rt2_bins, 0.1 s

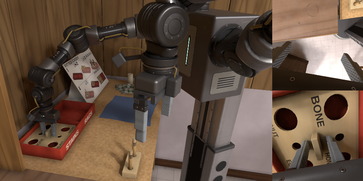R 604 -268 55, 0 1 -100, 84 -54 -1, 40. L 370 310 418, 0 0 -100, -81 -59 0, 110. Base. Camera 572 669 683, -36 -83 -42, -92 38 3

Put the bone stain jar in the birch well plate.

0 128 128 134 128 128 128 161 128 128 128 128 128 128 0 128 128 128
